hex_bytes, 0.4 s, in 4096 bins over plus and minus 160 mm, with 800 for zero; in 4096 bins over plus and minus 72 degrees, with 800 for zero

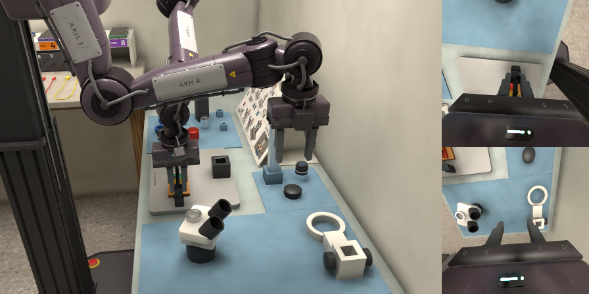R 145 419 710, 0 100 1, 99 0 12, 50. L -112 585 838, 0 100 0, -99 0 -14, 19. Base. Camera 655, 0 49 87, 100 1 0

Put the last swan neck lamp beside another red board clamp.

8008008008008008008A88027FD855800800800EDC800800800
